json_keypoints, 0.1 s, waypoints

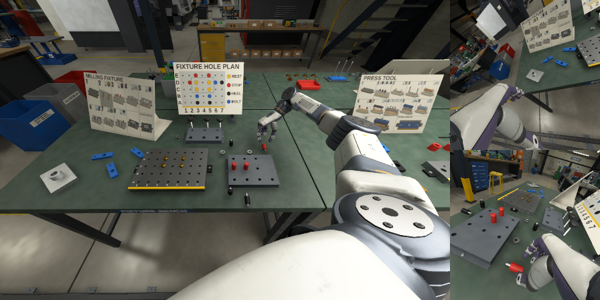R 514 -470 912, -34 17 -93, 45 90 0, 19, tips 15 23 124, 15 70 125, 6 43 74, -10 41 66, -21 39 60. L 412 464 1136, 0 0 -100, -100 0 0, 96, tips 15 12 123, 21 -106 124, 4 -106 125, -13 -107 122, -28 -104 102. Base. Head -28 47. Camera 121 -37 1416, 61 -32 -73, -47 -88 0
{"right": {"points": [554.0, -490.1, 1023.5, 505.1, -487.5, 912.3, 522.4, -452.7, 912.3], "thumb": [14.8, 23.0, 124.1], "index": [15.0, 70.4, 124.9], "middle": [6.3, 43.2, 74.2], "ring": [-9.6, 40.5, 66.0], "little": [-21.4, 39.1, 60.0]}, "left": {"points": [412.1, 464.0, 1256.0, 354.1, 464.1, 1136.0, 470.1, 464.0, 1136.0], "thumb": [15.0, 12.0, 123.1], "index": [21.1, -105.7, 124.2], "middle": [4.0, -106.2, 125.3], "ring": [-12.6, -106.9, 121.5], "little": [-28.2, -104.4, 102.2]}, "base": [0.0, 0.0, 0.000], "head": [-0.485, 0.813]}

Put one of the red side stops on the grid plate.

{"right": {"points": [548.5, -493.3, 1007.1, 500.8, -491.5, 895.3, 518.1, -456.6, 895.3], "thumb": [14.3, 22.9, 124.1], "index": [14.8, 70.7, 124.9], "middle": [6.2, 43.2, 74.3], "ring": [-9.6, 40.5, 66.1], "little": [-20.8, 39.3, 59.5]}, "left": {"points": [412.1, 463.9, 1256.0, 354.1, 464.0, 1136.0, 470.1, 463.9, 1136.0]}, "base": [0.1, 0.1, 0.000], "head": [-0.477, 0.812]}
